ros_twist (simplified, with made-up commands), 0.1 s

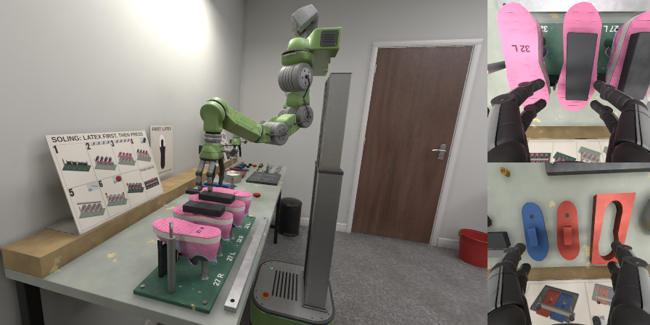R 523 -457 931, 0 0 -100, 1 100 0, 126, tips 19 -74 146, 18 74 147, -18 74 147, -18 -74 147. L 330 524 992, 2 0 -100, 3 100 0, 75, tips 18 46 146, 18 -45 146, -18 -45 147, -18 45 147. Base. Camera 37 1243 1219, 23 -95 -18, -97 -25 5

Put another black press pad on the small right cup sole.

right_twist: {linear: {x: 0.000, y: 0.000, z: 0.000}, angular: {x: 0.00, y: 0.00, z: 0.00}}
right_gripper: {position: 0.126}
right_thumb: {thumb_x: 0.000, thumb_y: 0.000, thumb_z: 0.000}
right_index: {index_x: 0.000, index_y: 0.000, index_z: 0.000}
right_middle: {middle_x: 0.000, middle_y: 0.000, middle_z: 0.000}
right_ring: {ring_x: 0.000, ring_y: 0.000, ring_z: 0.000}
left_twist: {linear: {x: 0.225, y: -0.142, z: -0.004}, angular: {x: -0.07, y: -0.19, z: 0.04}}
left_gripper: {position: 0.083}
left_thumb: {thumb_x: 0.000, thumb_y: 0.000, thumb_z: 0.000}
left_index: {index_x: 0.000, index_y: 0.000, index_z: 0.000}
left_middle: {middle_x: 0.000, middle_y: 0.000, middle_z: 0.000}
left_ring: {ring_x: 0.000, ring_y: 0.000, ring_z: 0.000}
cmd_vel: {linear: {x: 0.000, y: 0.000}, angular: {z: 0.00}}
